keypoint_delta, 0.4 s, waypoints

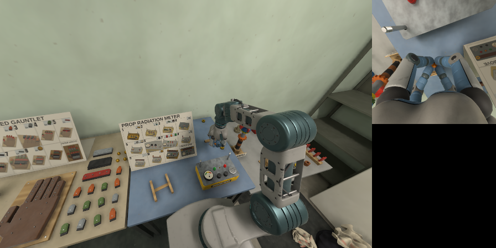R 183 612 484, 0 100 1, -68 0 74, 11, tips 0 -14 157, 15 0 157, 0 16 157, -15 0 157. Base. Camera 724, 0 68 74, 100 0 0

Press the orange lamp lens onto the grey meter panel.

R501490401494500509502500487t500506497i490500495m500491495r510500495 B500500500
